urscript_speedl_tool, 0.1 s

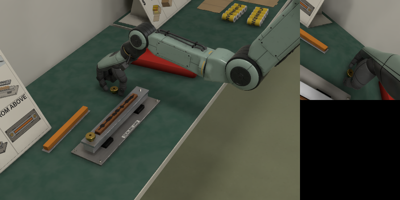R -158 867 1197, 0 100 1, -86 0 51, 26, tips 19 25 148, 20 88 150, 8 52 89, -13 49 79. Camera 1737, -2 61 79, 100 4 0

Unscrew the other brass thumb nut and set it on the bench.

speedl(in_tool([0.000, 0.000, -0.045, 0.00, 0.00, 0.04]), a=5)
rq_move(198)
set_thumb([0.000, 0.000, 0.000])
set_index([0.000, 0.000, 0.000])
set_middle([0.000, 0.000, 0.000])
set_ring([0.000, 0.000, 0.000])
